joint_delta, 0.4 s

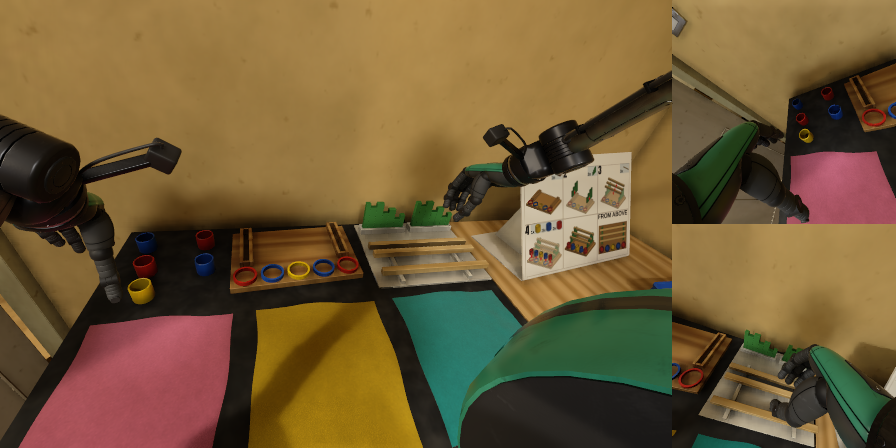R joints 3 146 -55 102 43 24 120, 388 -606 992, 19 24 -95, 82 -57 1, 31, tips 15 24 124, 21 70 125, 4 70 125, -12 70 122, -27 73 109. L joints 61 2 -40 100 13 -110 43, 539 -15 1006, 0 0 -100, -100 0 0, 96, tips 15 12 123, 21 -106 124, 4 -106 125, -13 -107 122, -28 -104 102. Torso joints 230. Base. Head -38 28. Camera 135 -58 1299, 62 -54 -57, -61 -79 9

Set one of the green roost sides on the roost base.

R578390531448582370328499i500499500r500500500l500500500 L501499498498499500501500 B500500500
